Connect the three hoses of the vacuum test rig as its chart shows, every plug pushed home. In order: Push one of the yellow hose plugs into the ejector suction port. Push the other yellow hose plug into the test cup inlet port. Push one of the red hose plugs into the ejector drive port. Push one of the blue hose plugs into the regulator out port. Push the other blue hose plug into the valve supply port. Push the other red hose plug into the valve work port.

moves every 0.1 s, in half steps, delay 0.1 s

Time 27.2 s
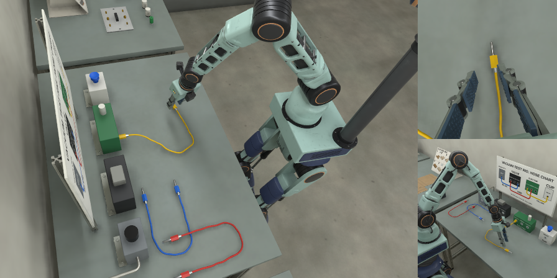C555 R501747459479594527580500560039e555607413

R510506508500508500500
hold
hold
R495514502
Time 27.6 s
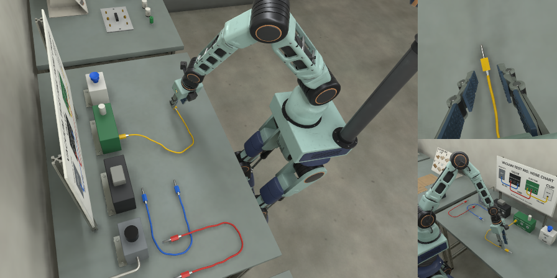C555 R503748461481594528583500555039e554608413

R490528507499502498503
R489532509
R489530509500502500495
R491530509
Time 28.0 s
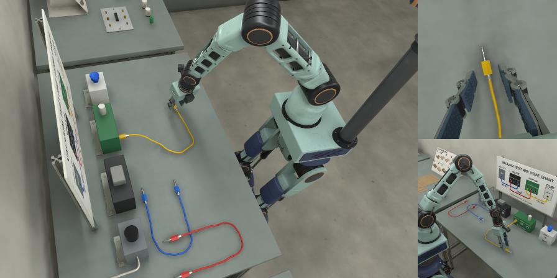C555 R501753462482594528584500554042e550612414

R492528506500502500500
R493516503
hold
hold
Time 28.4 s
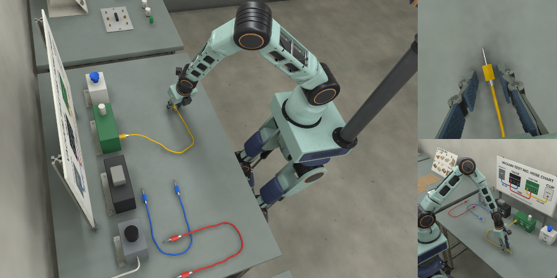C555 R500758464483594529585500553036e546616415

hold
hold
R500500500500500500464
hold
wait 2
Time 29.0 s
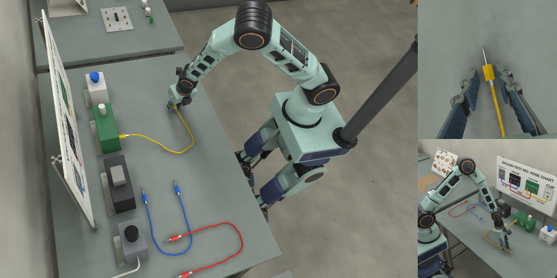C555 R500758464482594528585500553020e546616415

hold
hold
hold
hold
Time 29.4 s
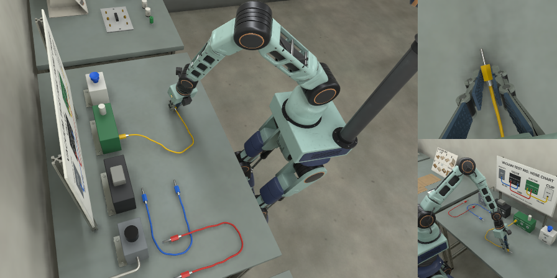C555 R500758464482594528585500553017e546616415

hold
hold
R497488503500494500500
R493476508500488500500
R489466509500482500500
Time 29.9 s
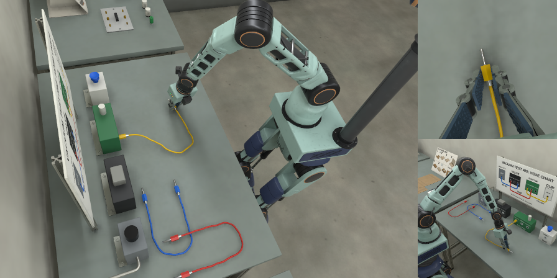C555 R499756464481594528583500556017e547616416

R483462510500476500500
R474470514500472500500
R465484520498468501500
R460490527498466501500
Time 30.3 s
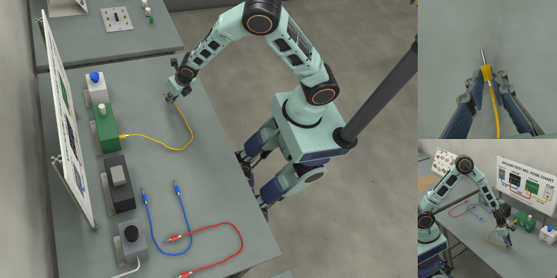C555 R495750467476594524571500571017e551610423

R457490531498464501500
R452492530500464500500
R449496532501466502500
R449496532499466503500
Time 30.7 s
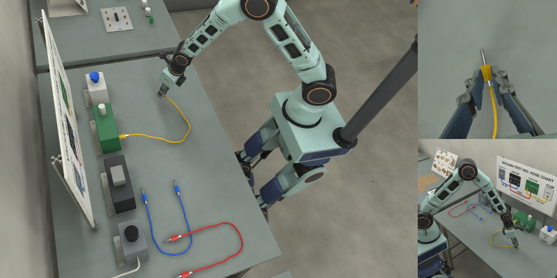C555 R484748474471594517549500587017e551610439

R449494532498466501500
R444494532498466501500
R440498527500466500500
R439498525501466502500
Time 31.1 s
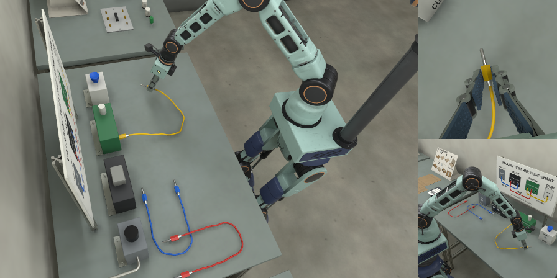C555 R472747481468594508525500597017e552615456

R439496521499466503500
R441498516499466503500
R442500509499466503500
R438502499501464502500
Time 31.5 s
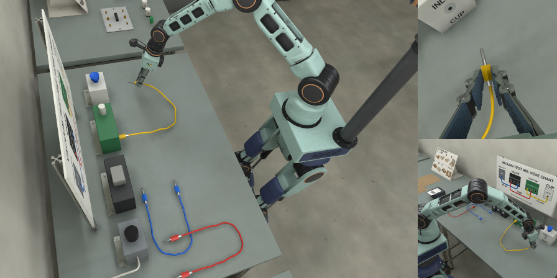C555 R459747485467594499499501600017e550625468

R437504496500466500500
R439506491500470500500
R442504489501474502500
R456502489501480502500
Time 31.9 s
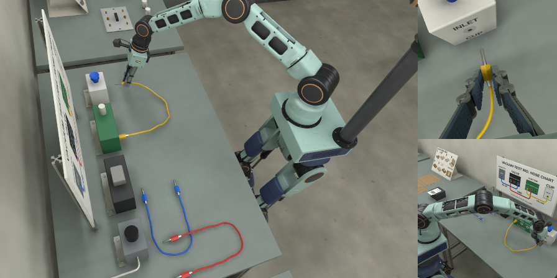C555 R445747484468594491474501597017e545640473

R471502494499486503500
R485500496
hold
hold
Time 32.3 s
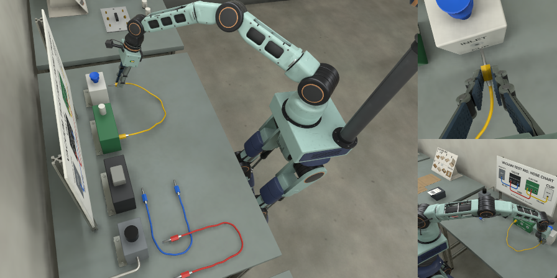C555 R440748483468594488466501594017e541649472

R500500500
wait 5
R499500498
R499504494
R499504494
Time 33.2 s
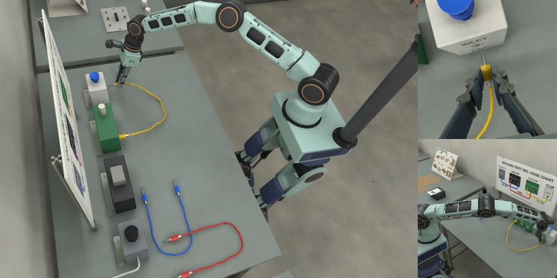C555 R439748482468594488466501594017e541648472

R498502496
R497500497
R494500496
R492500497
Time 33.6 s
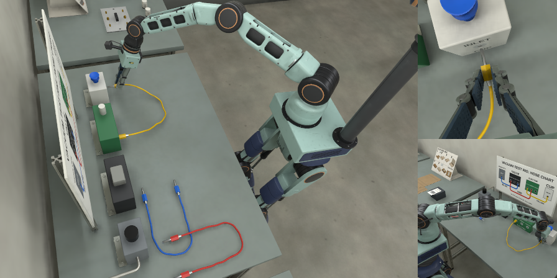C555 R439748481468594488466501594017e541649471

R493500499
R495502498
R494500496
R492500497
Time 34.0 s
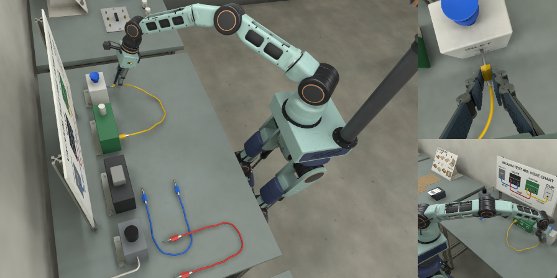C555 R438748481468594488466501594017e540650470

R489502496
R490502498
R492502497502500499500
R492502497
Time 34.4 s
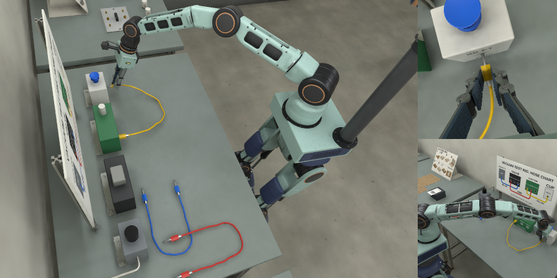C555 R436748480468594488466501594017e539652469

R490502498
R490502498
R490502498
R493502499
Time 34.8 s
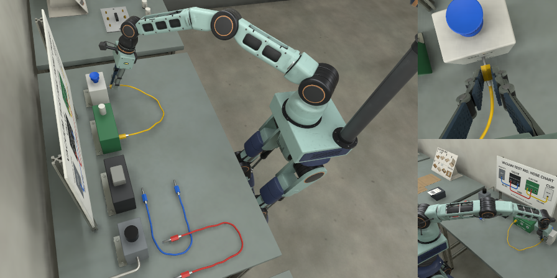C555 R434748479468594488466500594017e538654468

hold
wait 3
R496502500
R493502499
R490504498
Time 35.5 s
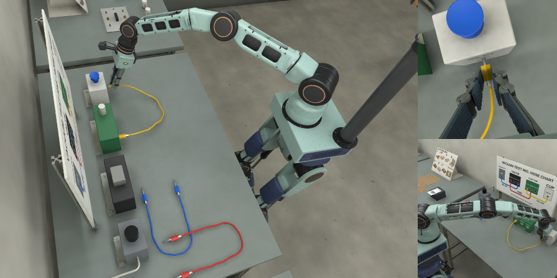C555 R434748479469594488465501594017e537655468

R488504499
R488504497
R487502495
R485502496
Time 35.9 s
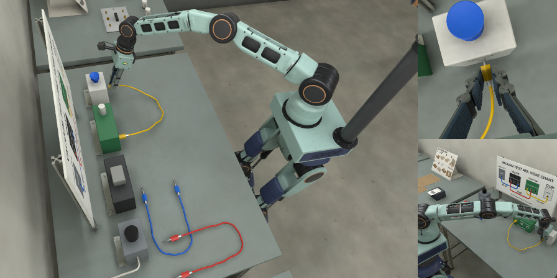C555 R433748479469594488465501594017e537656467

R484502494
R484502494
R484502494
R484502494
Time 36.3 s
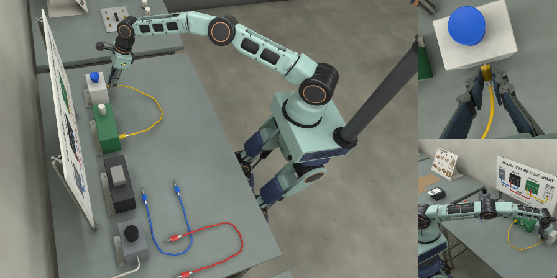C555 R432748479469594488465501594017e535659465

R484502494
R484502494
R484502494
R481502493
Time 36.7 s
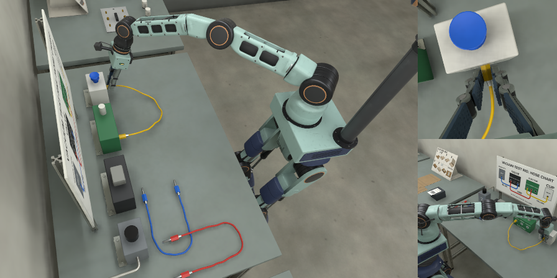C555 R431748478470595488465501594017e535661464

R479502492
R477502493
R474502492
R472502491
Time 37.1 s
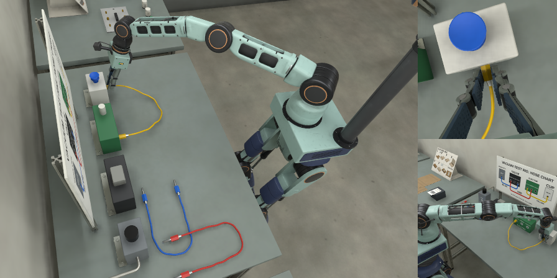C555 R431748478471595488465501594017e534663463

hold
R496506500500500500500
hold
hold
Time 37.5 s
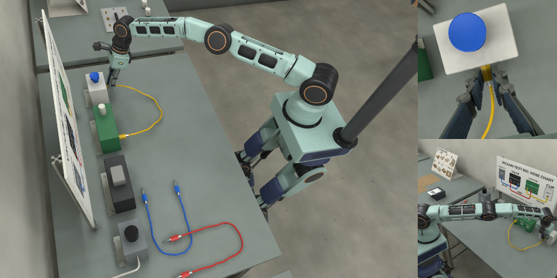C555 R431748478472595488465501594017e533664462

hold
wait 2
R497506499
R500506500
R503506501
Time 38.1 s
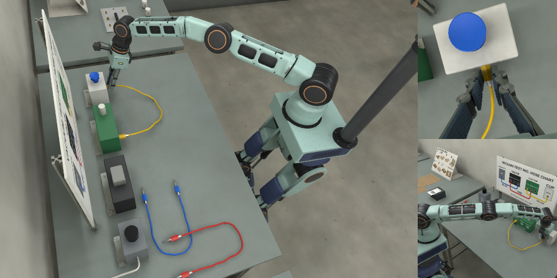C555 R431748478472595488465501594017e534664463

R505504502
R508504503
R511504504
hold
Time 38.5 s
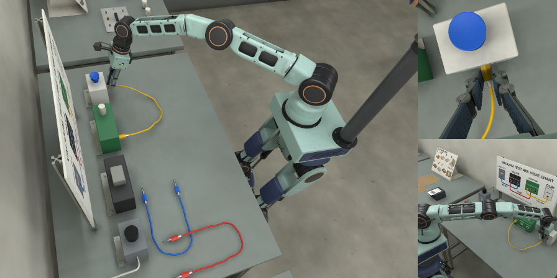C555 R431748478470595488465501594017e534661464

R511504504
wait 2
R508504503
R503504503500500496522
hold
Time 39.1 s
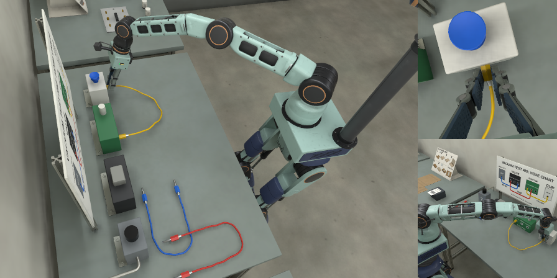C555 R431748478470595488465501594017e535660464

hold
R500500500
hold
hold
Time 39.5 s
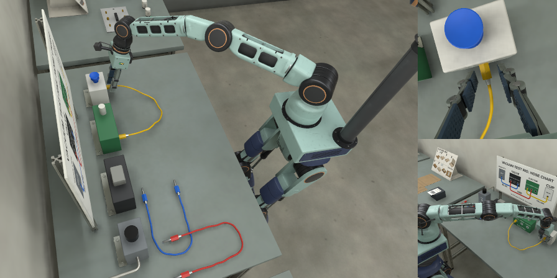C555 R431749479472595488465501594039e534663464

R500498500
R505484502
R511466504
R514452507
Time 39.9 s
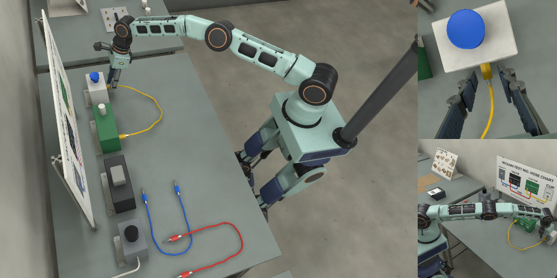C555 R432747479472595488465501594039e534661464

R515450504
R510466502
R504488500
hold
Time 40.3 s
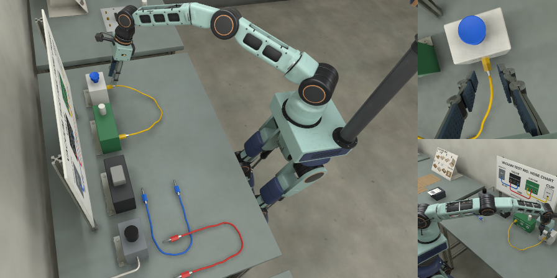C555 R434738480472595489466501594039e537651466

hold
R514496492
R529490482501500502500
R545482473
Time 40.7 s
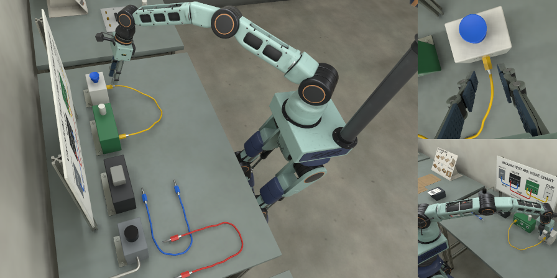C555 R436738479472595488465502594039e538649466

R560478462499502503500
R573476452
R579476442498500501500
R574484436498500501500
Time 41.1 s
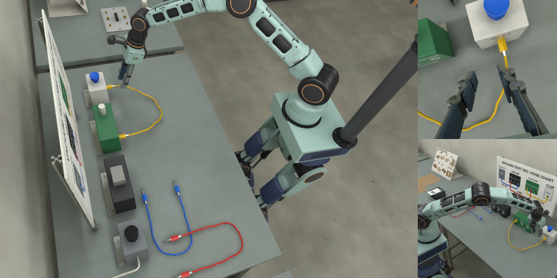C555 R448733471469594489466500594039e548628467

R568492432498502501500
R560498429
R553502423
R549502419
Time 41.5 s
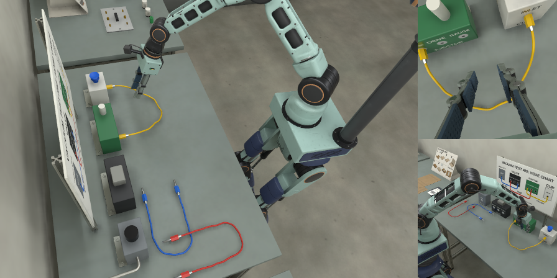C555 R463731456467594489468500595039e557613461

R551500418
R552498417
R552498415500502500500
R550500411
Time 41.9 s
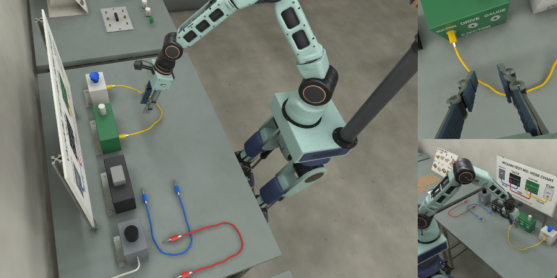C555 R475731436467594489468500595039e562603447

R550502411
R548502408
R545500405501500497500
R543502401
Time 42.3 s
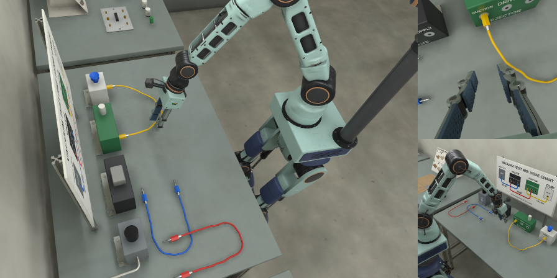C555 R485731418467594489469500595039e564599437

R543506401499502498500
R539506403
R539504401
R537502402
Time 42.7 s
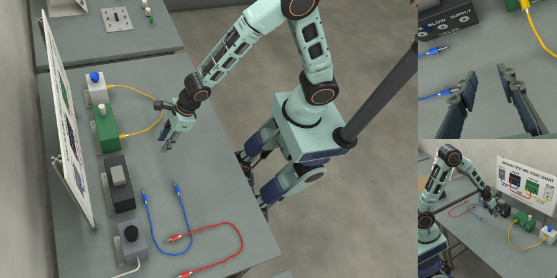C555 R494732396468594489470500595039e568596420

R533502404
R532504402500500500500
R532506402500502500500
R530508405
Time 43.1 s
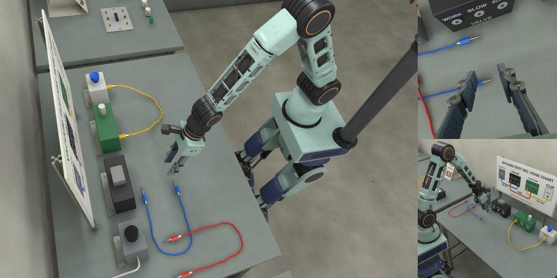C555 R502732374468594489470500595039e573596404

R527508409
R525516410
R524524408
R525532410
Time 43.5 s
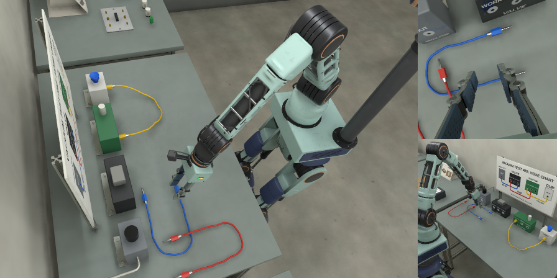C555 R508735354468594490471500596039e577600389

R526538411
R521540420500502500500e507540442
R517538431
R514530448
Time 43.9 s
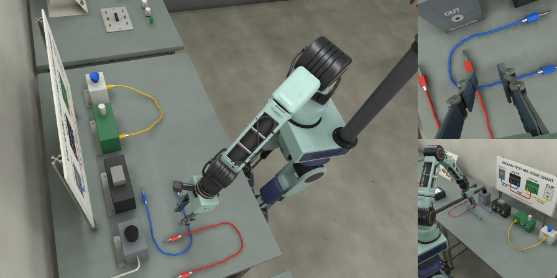C555 R513743334468594491471500596039e579609375

R510520465
R505510482
hold
hold
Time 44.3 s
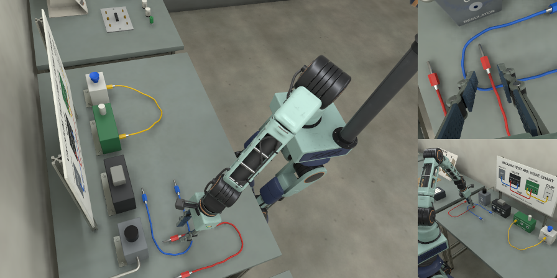C555 R515748326468594491472500596039e580614368

hold
R495514498498498501503
R489528496498494501503
R487532495500494500497
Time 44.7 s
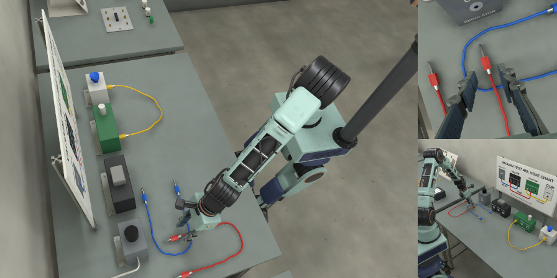C555 R514749326468594490471500596040e580615368

R487532495500494500494
R489530494500494500500
R490530498500494500500
R492518497
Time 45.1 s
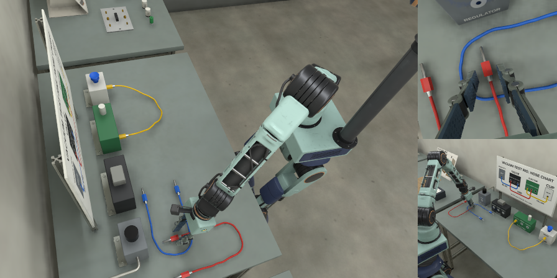C555 R512756325468594489467500594036e575620366

hold
hold
hold
R501500502500500500464
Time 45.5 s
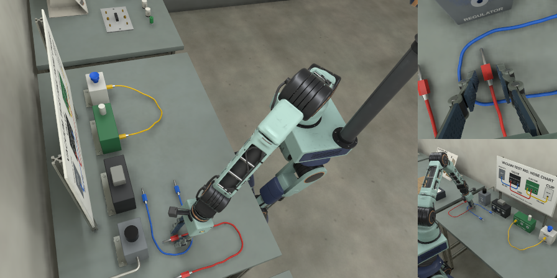C555 R511758324468594488465500594036e573622366

hold
hold
hold
hold
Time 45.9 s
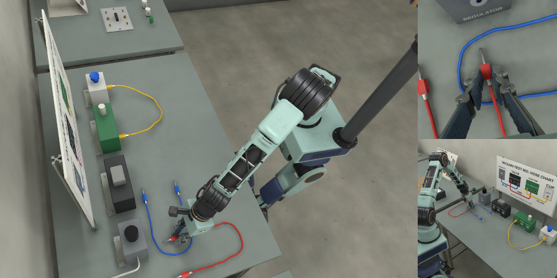C555 R511758325468594488465500594018e573622366

hold
hold
hold
R503490501500506500500
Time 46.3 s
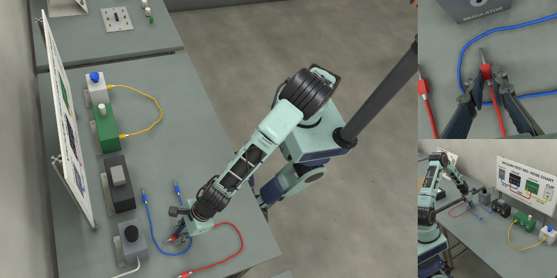C555 R511758325468594488465500594016e573622366

R503478503499512498500
R504464505501516497500
R504460509502522495500
R508462512500528496500
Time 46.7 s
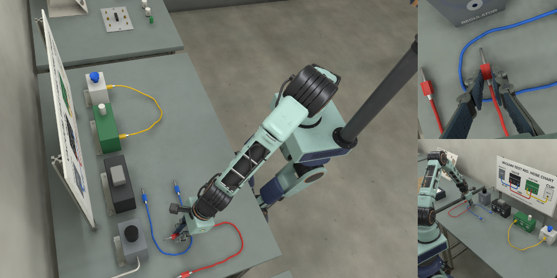C555 R511754325468594490472501596016e576619366

R510470517500530496500
R511480519500532496500
R509486520499532494500
R509490525499532494500
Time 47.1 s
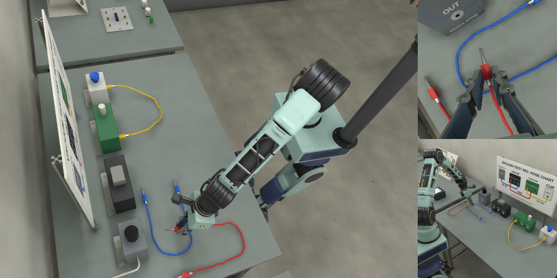C555 R514747329471595497495502600016e581615367

R512490525499532494500
R512492527499532494500
R511494530499532494500
R510494533500532496500
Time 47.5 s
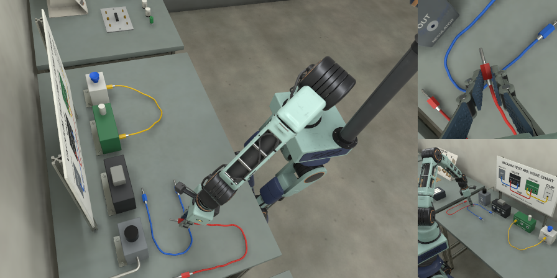C555 R516745334475597503520503598016e583613367

R511494534500532496500
R513494538499534494500
R513496538498532495500
R515498542498532495500
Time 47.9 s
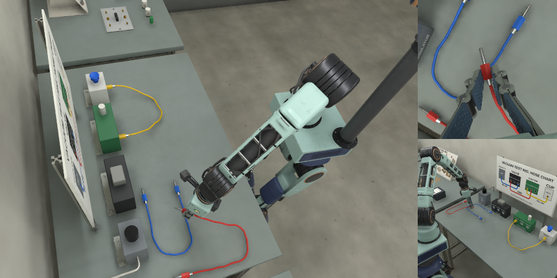C555 R519743342480598508544502590016e584611368

R513500543499532494500
R514500544500530496500
R512500550501528497500
R512502560501526497500
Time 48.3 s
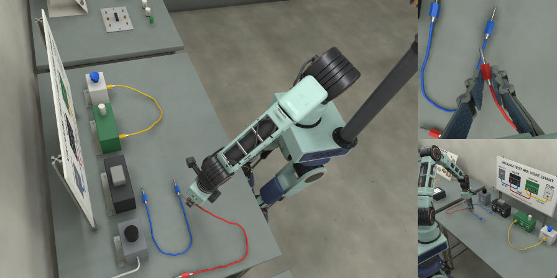C555 R522743351486598510564501577016e584609371

R512504569499524498500
R510502579500522500500
R510502585502522499500
R507502587502522499500
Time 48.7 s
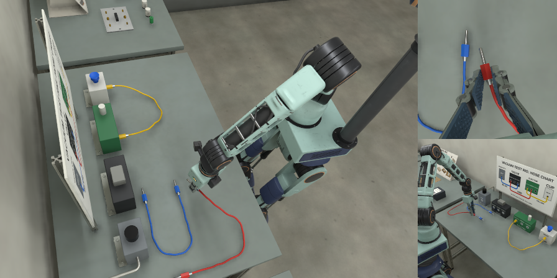C555 R524744366489599512577501563016e584606375

R498502587500520500500
R491500583500512500500
R484502582502502499500
R478502582503488501500
